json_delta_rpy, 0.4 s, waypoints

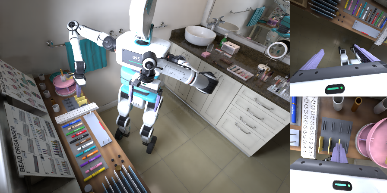R 277 -408 49, 18 -10 -98, -50 -87 0, 2. L 407 168 354, 0 0 -100, 0 -100 0, 128. Base. Camera 970 349 961, -70 -22 -68, -39 92 10

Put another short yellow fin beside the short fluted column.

{"right": {"position": {"x": -5.6, "y": -31.4, "z": 86.2}, "rotation": {"roll": 0.0, "pitch": -0.2, "yaw": -27.4}, "grip": 0.00}, "base": {"forward": 0.2, "left": 0.0, "turn_left": 0.0}}
